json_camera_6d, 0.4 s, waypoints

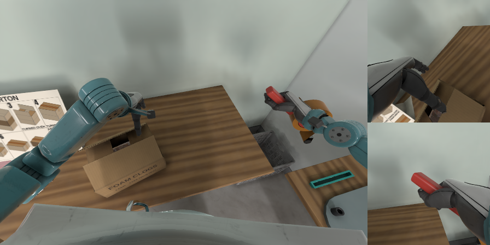R 288 -59 551, -72 8 68, 21 -92 33, 0, tips 54 68 96, 20 39 72, 6 39 67. L -150 -16 524, 1 58 81, 7 81 -58, 96, tips 15 12 123, 21 -104 125, 4 -106 126. Base. Head 4 54. Camera 1495, 0 -59 -81
{"right": {"position": [0.288, -0.059, 0.551], "rotation": [-0.655, -0.388, -0.648, 0.214, -0.918, 0.333], "gripper": 0.000, "thumb": [0.054, 0.068, 0.096], "index": [0.020, 0.039, 0.072], "middle": [0.006, 0.039, 0.067]}, "left": {"position": [-0.150, -0.016, 0.524], "rotation": [0.997, -0.062, 0.037, 0.072, 0.810, -0.582], "gripper": 0.096, "thumb": [0.015, 0.012, 0.123], "index": [0.021, -0.104, 0.125], "middle": [0.004, -0.106, 0.126]}, "base": [0.000, 0.000, 0.000], "head": [0.070, 0.942]}

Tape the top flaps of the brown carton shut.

{"right": {"position": [0.294, -0.102, 0.498], "rotation": [-0.379, -0.434, -0.817, 0.338, -0.887, 0.314], "gripper": 0.000, "thumb": [0.048, 0.082, 0.086], "index": [0.019, 0.037, 0.069], "middle": [0.007, 0.041, 0.058]}, "left": {"position": [-0.150, -0.016, 0.523], "rotation": [0.997, -0.062, 0.037, 0.072, 0.810, -0.582], "gripper": 0.096, "thumb": [0.015, 0.012, 0.123], "index": [0.021, -0.106, 0.125], "middle": [0.004, -0.107, 0.126]}, "base": [0.000, 0.000, 0.000], "head": [0.068, 0.943]}
